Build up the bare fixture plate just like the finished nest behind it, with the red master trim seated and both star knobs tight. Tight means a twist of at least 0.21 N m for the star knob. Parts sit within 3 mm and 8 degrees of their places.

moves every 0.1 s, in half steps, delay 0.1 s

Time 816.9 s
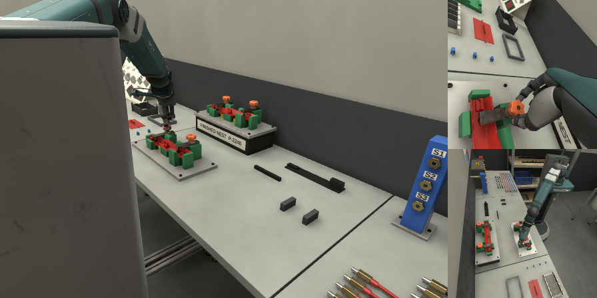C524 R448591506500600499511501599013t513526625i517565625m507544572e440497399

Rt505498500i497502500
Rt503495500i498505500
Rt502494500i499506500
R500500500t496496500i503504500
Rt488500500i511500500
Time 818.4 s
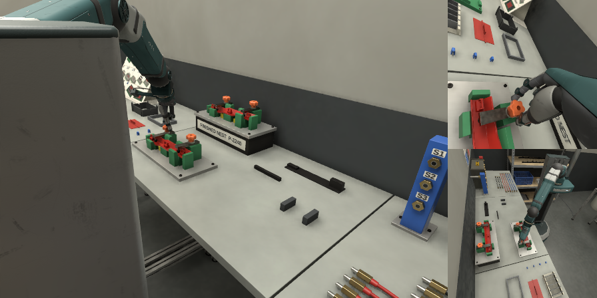C524 R448591506500600500511500599006t502531625i528561626m507544572e439497399

Rt511502499i492497498
Rt511503499i492496498
Rt511505498i492495498
Rt510506498
Rt506498500i496502500
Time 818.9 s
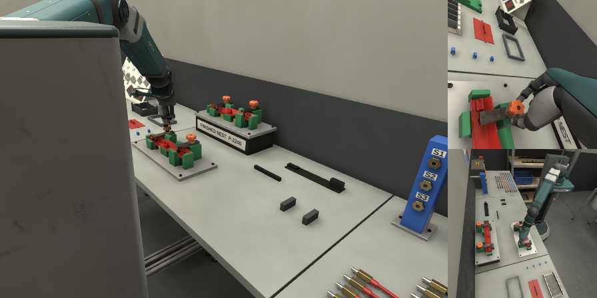C524 R448591506500600500511500599013t513526625i516565625m507544572e440497399

Rt504496500i498504500
Rt503494500i499506500
Rt499496500i501505500
Rt491498500i508502500
Rt483504500i515497500
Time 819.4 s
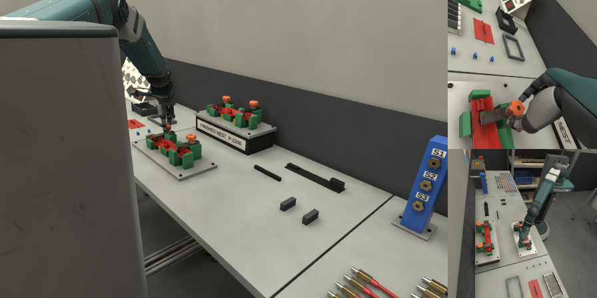C524 R448591506500600499511501599022t514520625i517571625m507544572e439496399

Rt481508500i517492500
Rt488510500i511491500
Rt497510500i503491500
Rt505510500i497491499
Rt507509500i494491498
